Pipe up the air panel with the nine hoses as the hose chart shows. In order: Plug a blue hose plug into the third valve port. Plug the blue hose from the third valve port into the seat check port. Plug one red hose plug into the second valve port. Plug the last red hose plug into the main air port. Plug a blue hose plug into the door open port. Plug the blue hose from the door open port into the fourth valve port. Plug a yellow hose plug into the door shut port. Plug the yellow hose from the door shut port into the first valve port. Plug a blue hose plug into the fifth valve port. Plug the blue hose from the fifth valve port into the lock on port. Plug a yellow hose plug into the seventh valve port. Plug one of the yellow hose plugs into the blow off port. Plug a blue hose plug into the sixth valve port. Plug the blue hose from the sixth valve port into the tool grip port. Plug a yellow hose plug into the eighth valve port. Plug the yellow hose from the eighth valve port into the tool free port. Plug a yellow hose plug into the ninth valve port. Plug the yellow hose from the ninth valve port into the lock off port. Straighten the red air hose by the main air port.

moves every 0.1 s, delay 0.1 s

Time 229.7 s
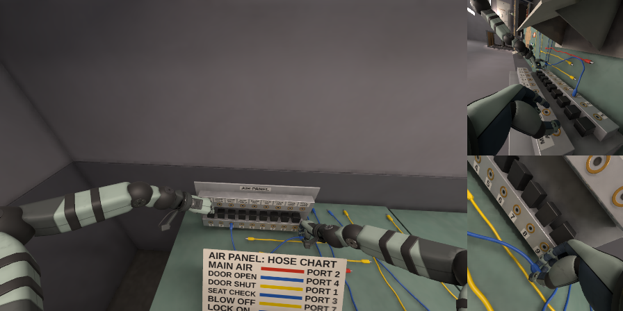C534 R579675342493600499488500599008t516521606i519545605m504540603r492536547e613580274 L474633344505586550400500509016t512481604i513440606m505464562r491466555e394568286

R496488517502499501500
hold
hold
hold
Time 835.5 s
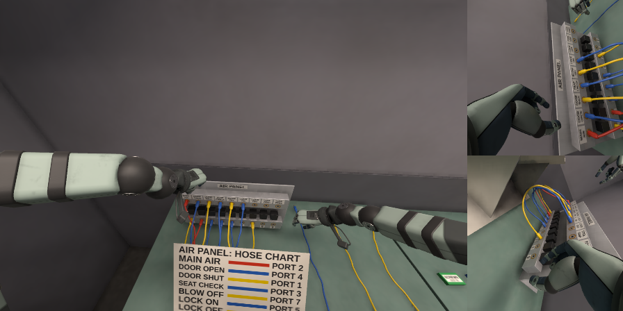C534 R573652340499597524404492527016t513519604i513559605m505537562r492534555e613563270 L468599341472588538430508429017t512481605i513440605m505464562r492466555e413526272

R525497497498503499500
R524497497498503499500
R525497498498503499500
R525498498498503499500
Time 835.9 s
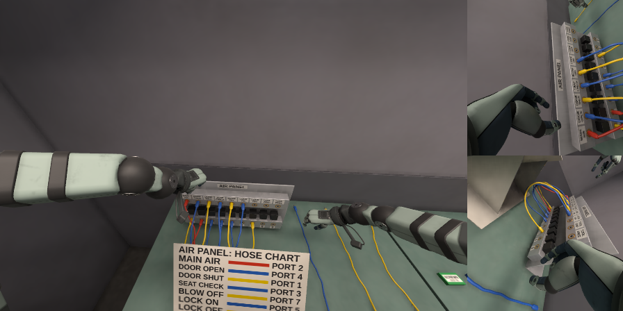C534 R582651339500598521405494531016t513519604i513559605m505537562r492534555e614562268 L468599341472588538430508429017t512481605i513440605m505464562r492466555e413526272

R525498498498503499500
R525498497497503500500
R525499497497502500500
R525499497498502499500
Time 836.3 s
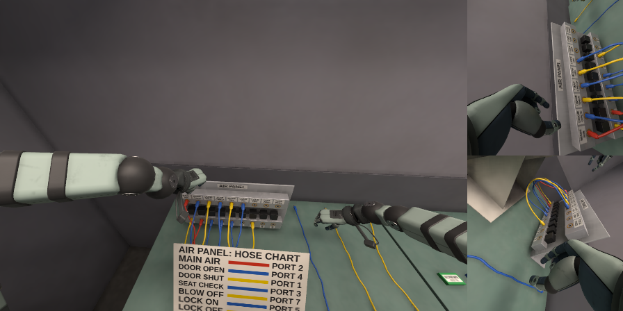C534 R593651338502599517406496535016t513519604i513559605m505537562r492534555e616563266 L468599341472588538430508429017t512481605i513440605m505464562r492466555e412526272

R525499498498503499500
R522498498498503499500
R518499498
R513498499499501500500
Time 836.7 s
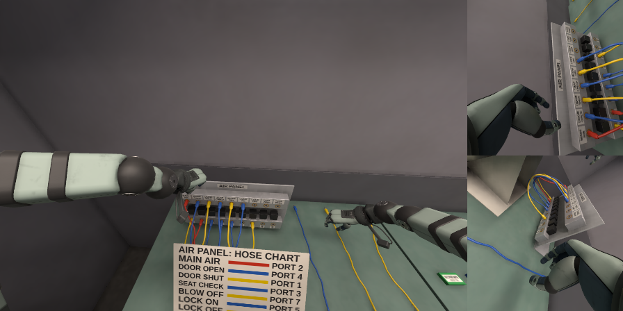C534 R604651338503599514408498538016t513519604i513559605m505537562r492534555e616564265 L468599341472588538430508429017t512481605i513440605m505464562r492466555e412526272

R509499499499501500500
R504499499
hold
hold
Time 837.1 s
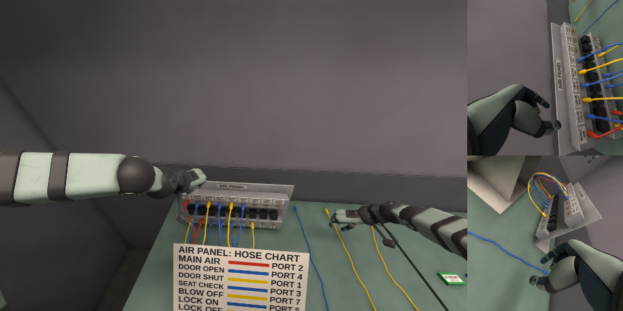C534 R607651338503599513408498539016t513519604i513559605m505537562r492534555e616565266 L468599341472588538430508429017t512481605i513440605m505464562r492466555e412526272

hold
hold
R498499499
hold
R498499499
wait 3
B501497504
B506489516
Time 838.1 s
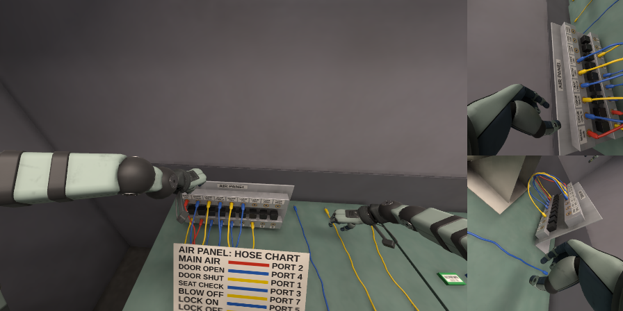C534 R607651338503599513408498539016t513519604i513559605m505537562r492534555e616564266 L468599341472588538430508429017t512481605i513440605m505464562r492466555e412526272

B513478533
B519468549
B523461560
B526456567
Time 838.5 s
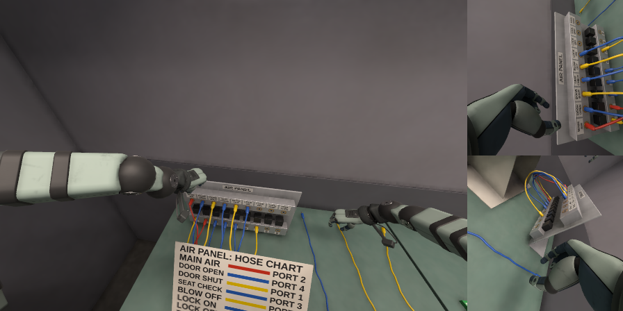C534 R608651339504599513408498539016t513519604i513559605m505537562r492534555e616565263 L469599342472588538430508429017t512481605i513440605m505464562r492466555e413526274

R501500499 B527456567
B525459563
B520466553
L495500498500500500500 B514476539
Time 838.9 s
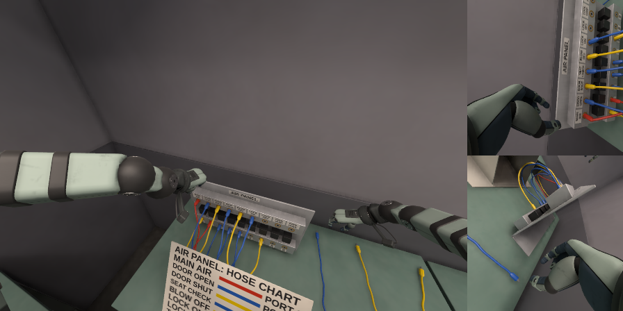C534 R606652338503599513408498539016t513519604i513559605m505537562r492534555e614565262 L468599341471588538430508429017t512481605i513440605m505464562r492466555e410526273

B508486522
hold
hold
L499498497
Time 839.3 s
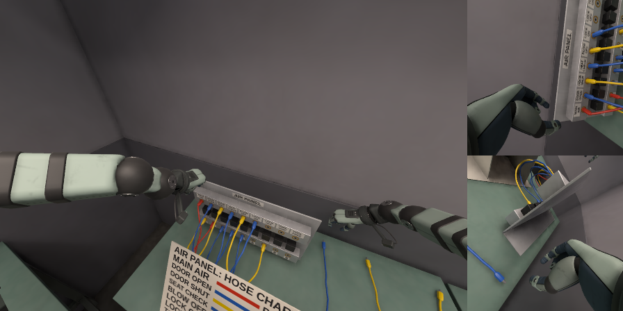C534 R606651338504599513408498539016t513519604i513559605m505537562r492534555e616564265 L468599341471588538430508429017t512481605i513440605m505464562r492466555e412526271

hold
hold
hold
hold
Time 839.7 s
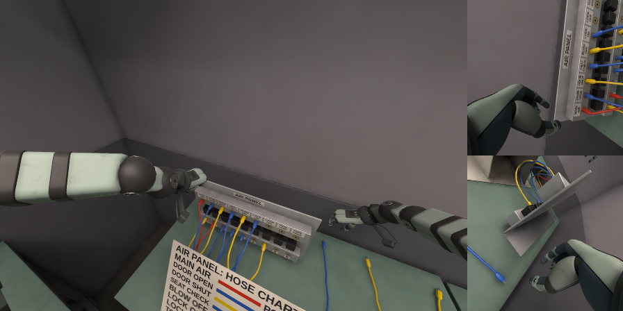C534 R607651338503599513408498539016t513519604i513559605m505537562r492534555e616565266 L468599341471588538430507429017t512481605i513440605m505464562r492466555e413525272

hold
hold
R499501499
R499505500
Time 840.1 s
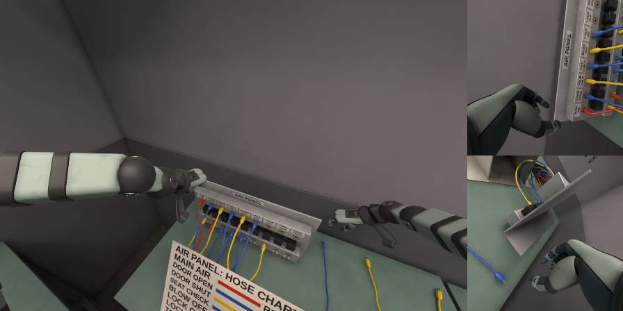C534 R607651338504599513408498539016t513519604i513559605m505537562r492534555e616564266 L468599341471588538430508429017t512481605i513440605m505464562r492466555e413525272

R499511500
R500515501
R500520500500499500500
R499523500
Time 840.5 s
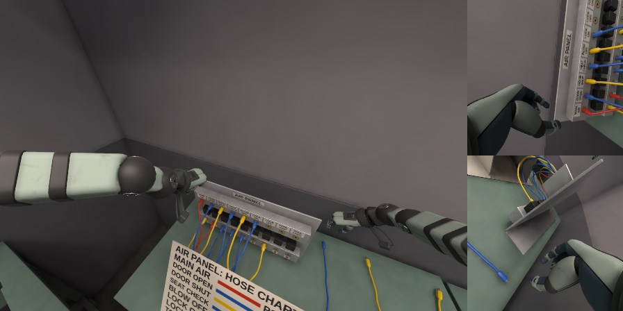C534 R607658338503599513408498539016t513519604i513559605m505537562r492534555e615569268 L468599341471588538430507429017t512481605i513440605m505464562r492466555e413525272

R499525500501499499500
R499526500
R500526500
R500526499
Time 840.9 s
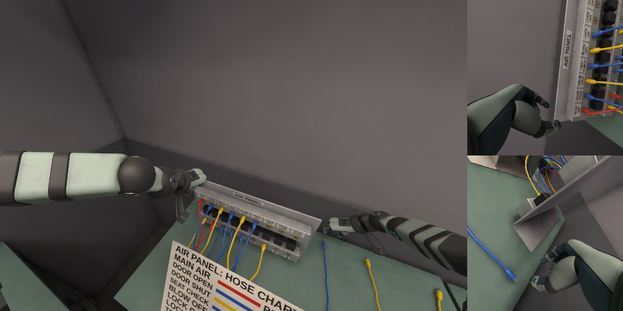C534 R607668339504599513407499538016t513519604i513559605m505537562r492534555e614575271 L468599341471588538430507429017t512481605i513440605m505464562r492466555e413525272

R500526499500499500500
R499525499
R499522498
R499518498
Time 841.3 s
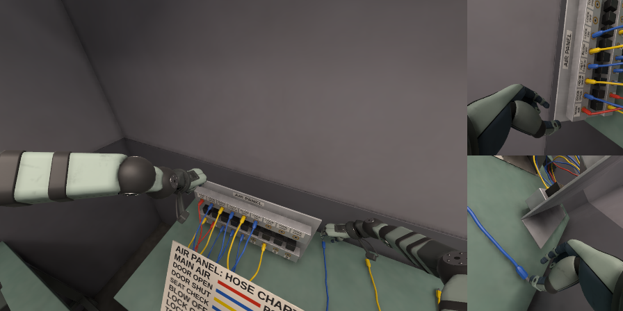C534 R607679339504599513407498537016t513519604i513559605m505537562r492534555e612585273 L468599341471588538430507429017t512481605i513440605m505464562r492466555e413525272

R499512499
R499508499
R499504499
hold
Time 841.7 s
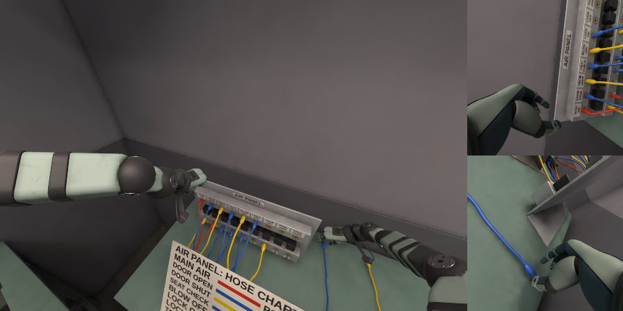C534 R607684339504599513407498537016t513519604i513559605m505537562r492534555e610592274 L468599341471588538430507429017t512481605i513440605m505464562r492466555e413525272

hold
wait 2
R499499499
R499501500
R499502500500499500500
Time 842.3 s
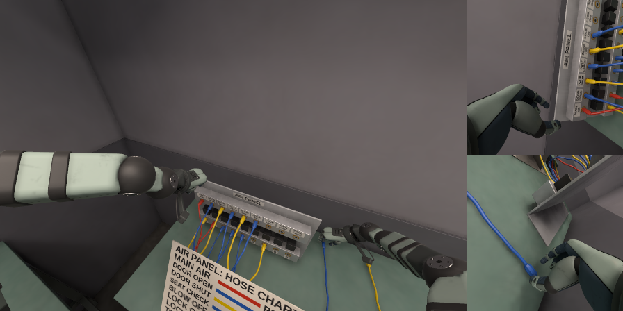C534 R607685339504599513407498537016t513519604i513559605m505537562r492534555e609593275 L468599341471588538430507429017t512481605i513440605m505464562r492466555e413525272

R499503499
R499503499501499500500
R500503499501499500500
R500504499500498500500
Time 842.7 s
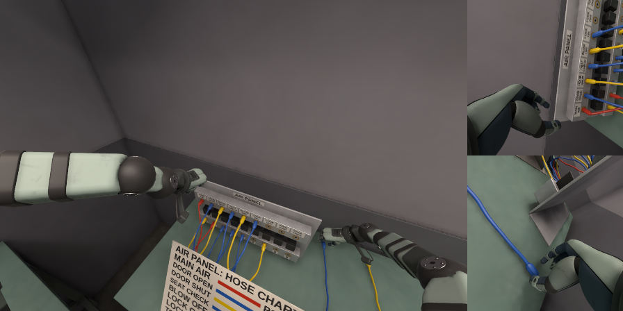C534 R607687339503599514406498535016t513519604i513559605m505537562r492534555e608595275 L468599341471588538430507429017t512481605i513440605m505464562r492466555e413525272

R499504499
R498504499
R499504499
R499503499
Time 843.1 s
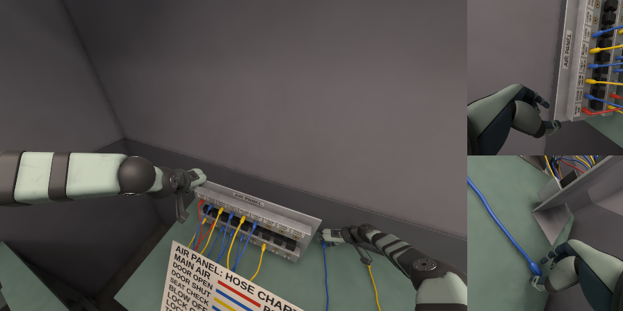C534 R607689339503599514406498534016t513519604i513559605m505537562r492534555e607598275 L468599341471588538430507429017t512481605i513440605m505464562r492466555e413525272

R499502499
R499501499
hold
hold
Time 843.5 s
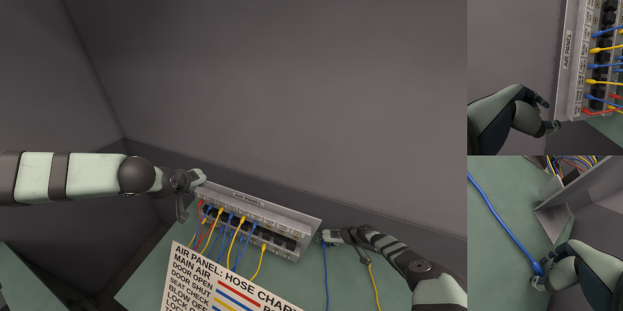C534 R607690339503599514406498534016t513519604i513559605m505537562r492534555e606600275 L468599341471588538430507429017t512481605i513440605m505464562r492466555e413525272

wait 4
R499500498
hold
hold
Rt500503500i499497500
R498499498t500505500i499495500
Ri500495500
Rt501505500i501495500
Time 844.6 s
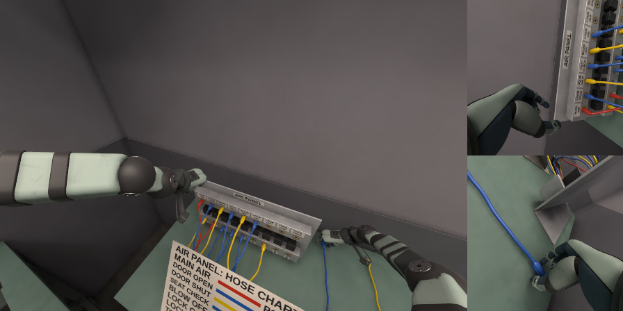C534 R607690339503599514406498534013t512521605i512557605m505537562r492534555e607600275 L468599341471588538430507429017t512481605i513440605m505464562r492466555e413525272

Rt501505500i501495500
Ri500495500
Rt500505500i500495500
Rt500505500i500495500
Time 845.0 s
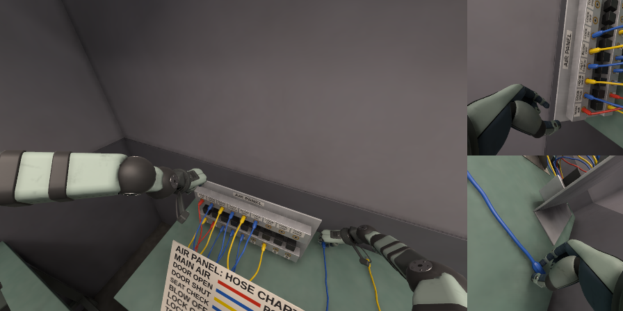C534 R607690339503599514406498534007t512524605i513552606m505537562r492534555e607600275 L468599341471588538430507429017t512481605i513440605m505464562r492466555e413525272

Rt500502500i500499500
Rt501506498i501495498
Rt502510497i502491497m500500497r500500498
Rt502512496i502489496
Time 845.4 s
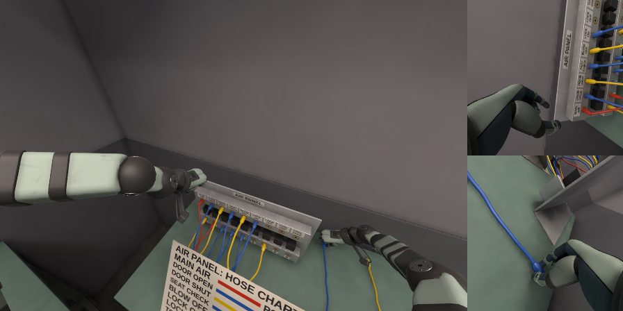C534 R607690339503599514406498534005t512525605i513550606m505537562r492534555e607600275 L468599341471588538430508429017t512481605i513440605m505464562r492466555e413525272

Rr500500497
Rt501512496i501489496m500500497
Rt501511497r500500498
Rm500500497r500500498
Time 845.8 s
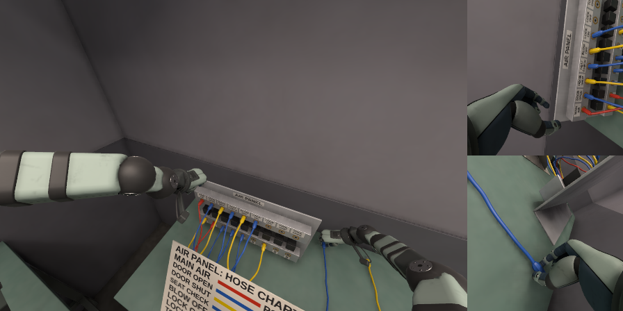C534 R607690339503599514406498534003t512527604i513549605m505537559r492534552e606600275 L468599341471588538430507429017t512481605i513440605m505464562r492466555e413525272

hold
Rm500500497r500500498
hold
R499494499m500500498r500501498
R499489499m500500498r500501498
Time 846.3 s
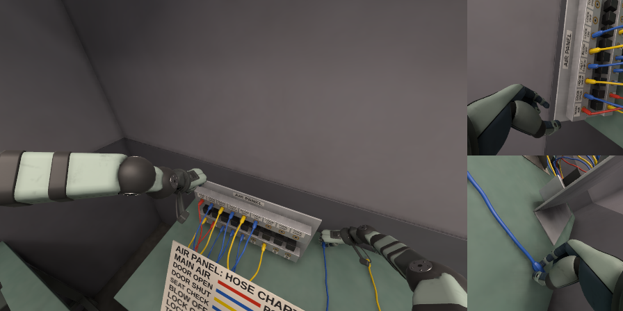C534 R607690339503599514406498534003t512527604i513549605m505537555r492534550e607600275 L468599341471588538430507429017t512481605i513440605m505464562r492466555e413525272

R499482499
R499477498
R499471498501500499500t502511497m500501499r500501499
R499467498503500499500
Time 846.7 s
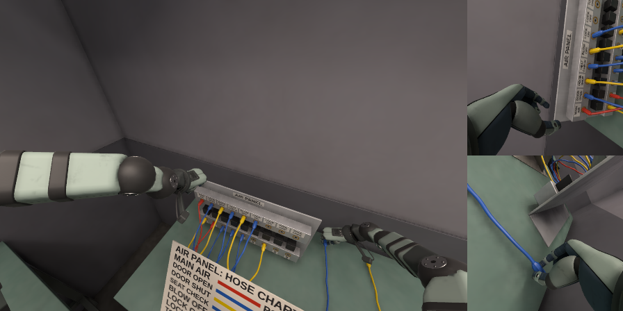C534 R607683339503599514406498534003t512527604i513549605m505537553r492535548e610589274 L468599341471588538430507429017t512481605i513440605m505464562r492466555e413525272

R499465498506500498500
R499465497508501498500e514468483
R499465498509501498500
R499465498510500497500
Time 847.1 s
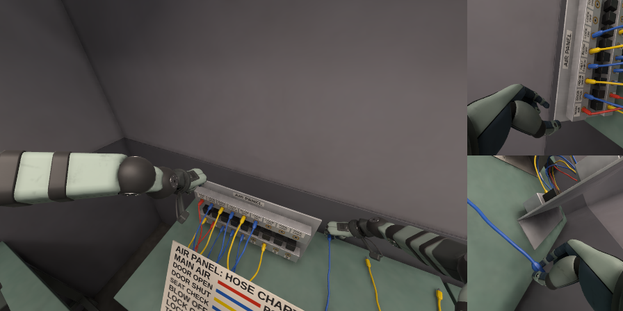C534 R607668339506597523406497535004t513527604i513549605m505538553r492536547e616575268 L468599341471588538430507429017t512481605i513440605m505464562r492466555e413525272

R500465499510500497500
R500465498509501497500
R500465498510501497500
R499465498510500497500e509486476
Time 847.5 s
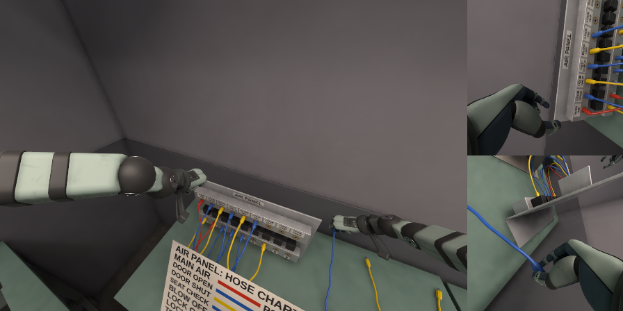C534 R608656339510593535406496535004t513527604i513549605m505538553r492536547e619567261 L468599341471588538430507429017t512481605i513440605m505464562r492466555e413525272

R499465498510500498500
R500465498510501498500
R500466498510501497500
R500466499509501497500
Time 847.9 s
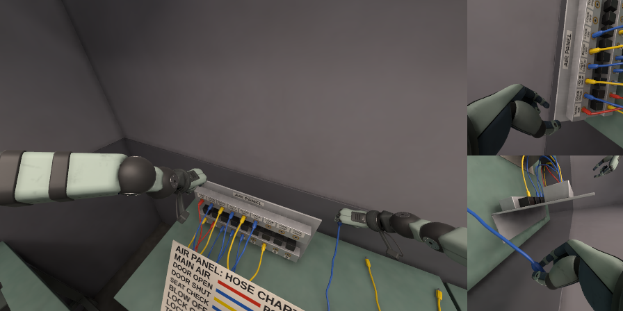C534 R608641339513586549407494535004t513527604i513549605m505538553r492536547e623561250 L468599341471588538430507429017t512481605i513440605m505464562r492466555e413525272

R500466499509500497500
R500466499508500498500t501509497i502491497r500501500
R500466499507501498500t500506498i501494498
R501466500506501498500t500505499i501495499m500499502r500500501
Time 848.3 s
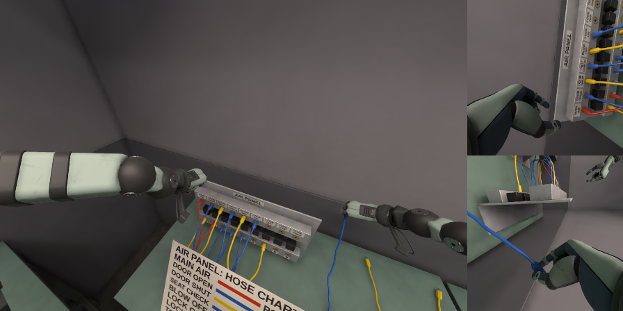C534 R608627340517579560407493535004t513527604i513549605m505538553r492536547e625558241 L468599341471588538430507429017t512481605i513440605m505464562r492466555e413525272

R502466500505500499500r500499502
R502466500505500499500t501505499m500499503
R502465500505501498500r500499502e500496489
R501465500505501498500
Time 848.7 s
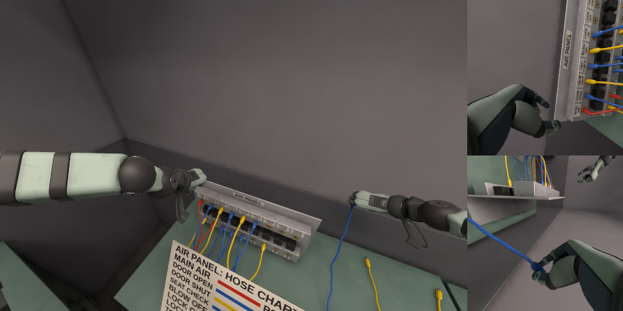C534 R610611341519572566407492535004t512527605i513550606m505537555r492535549e625555234 L468599342471588538430507429017t512481605i513440605m505464562r492466555e413525272

R501465500505500499500
R501467500505500499500e503508493
R502466501506501498500e506517494
R503466500506501498500e504514496
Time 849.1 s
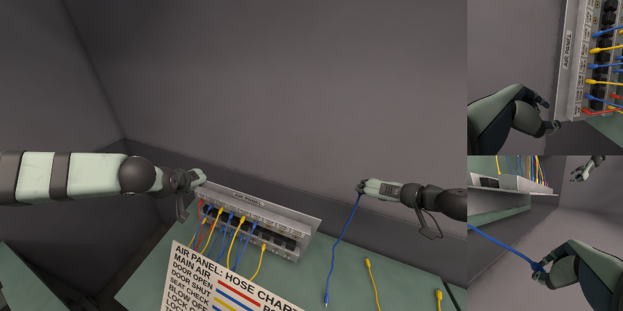C534 R611598341520567571407491535004t513527605i513550606m505537556r492535550e626555231 L468599342471588538430507429017t512481605i513440605m505464562r492466555e413525272

R503465500505500499500
R502466501505500499500
R502469501505501498500e500500502
R501475500504501498500
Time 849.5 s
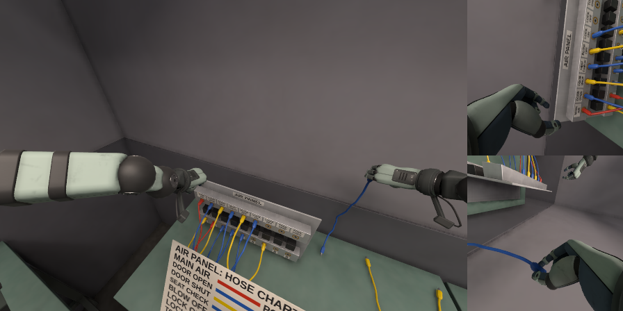C534 R612582343522560577407490535004t513527605i513550606m505537556r492535550e627558229 L468598342471588538430507429017t512481605i513440605m505464562r492466555e413525272

R501482500503500499500e501501503
R501486500502500500500
R500493499
L499500499
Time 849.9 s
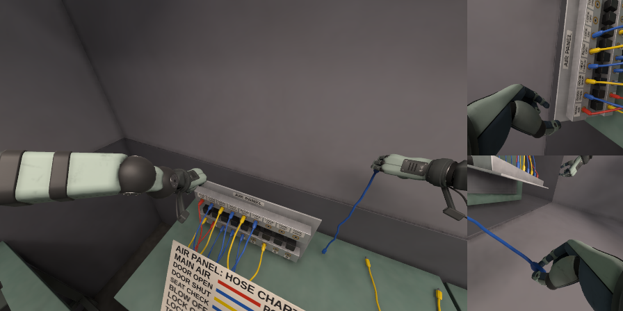C534 R614576343523557578407490535004t513527605i513550606m505537556r492535550e627559230 L468599342471588538430508429017t512481605i513440605m505464562r492466555e413525272

hold
hold
hold
hold
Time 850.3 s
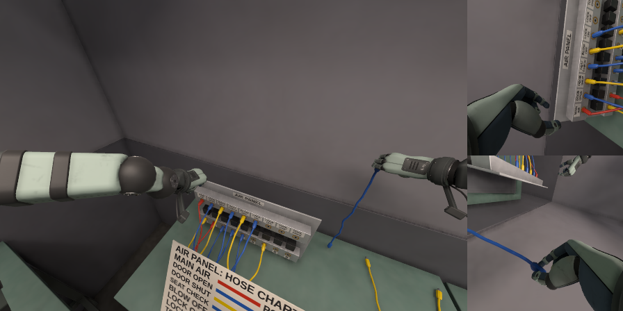C534 R613575343523557579407490535004t513527605i513550606m505537556r492535550e627559230 L468599342471588538430507429017t512481605i513440605m505464562r492466555e413525272

hold
hold
hold
hold
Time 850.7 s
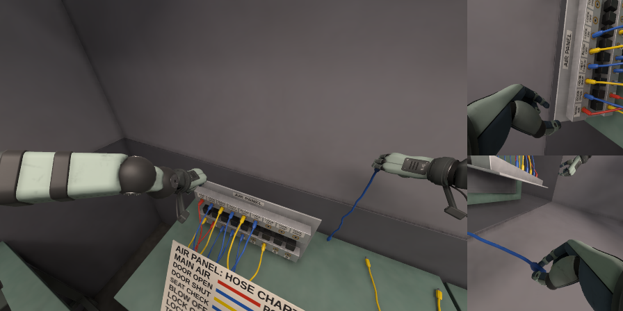C534 R613575343523557579407490535004t513527605i513550606m505537556r492535550e627559230 L468599342471588538430507429017t512481605i513440605m505464562r492466555e413525272

hold
hold
hold
hold
